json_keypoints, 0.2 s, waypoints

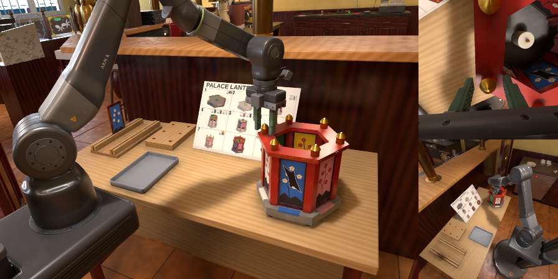R 540 -313 240, 0 0 -100, -29 -96 0, 44. Base. Camera -222 -630 610, 74 51 -44, 54 -84 -7
{"arm": {"points": [540.3, -313.0, 360.2, 549.5, -282.4, 240.2, 530.7, -343.9, 240.3]}, "base": [0.0, 0.0, 0.000]}

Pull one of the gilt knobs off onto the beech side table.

{"arm": {"points": [540.0, -312.5, 360.3, 543.4, -301.1, 240.3, 536.3, -324.3, 240.4]}, "base": [0.0, 0.1, 0.000]}
